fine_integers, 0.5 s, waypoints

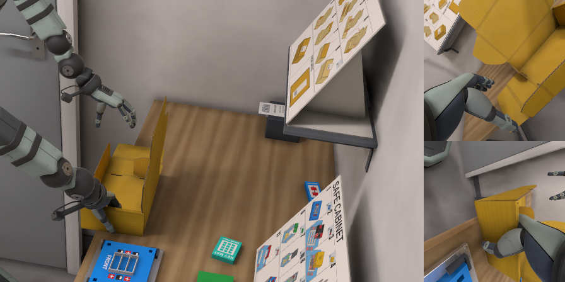R 571 -80 799, 50 -8 -86, -17 97 -19, 15, tips 16 26 104, 18 53 104, 3 53 104, -10 50 101. L 494 221 901, 17 0 -99, -99 -2 -17, 81, tips 13 10 103, 18 -89 104, 4 -90 105, -10 -90 102. Base. Camera 855 -1189 1812, -5 84 -54, 99 13 10
57144,-8022,79915,-2934,26078,-1931,1464,1635,2566,10432,1775,5283,10429,346,5297,10398,-990,4980,10076,49381,22060,90086,-21601,21070,-1784,8060,1289,1044,10327,1763,-8897,10427,363,-8978,10518,-1050,-9034,10167,0,0,0

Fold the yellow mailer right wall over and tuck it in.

57198,-8069,79758,-2938,26063,-1934,3439,1259,1796,10413,1802,7019,10525,345,6038,10550,-1040,6053,10186,49457,22149,90001,-21713,21130,-1885,8023,1295,1053,10337,1773,-8869,10431,356,-8956,10521,-1056,-9012,10173,32,-14,-1
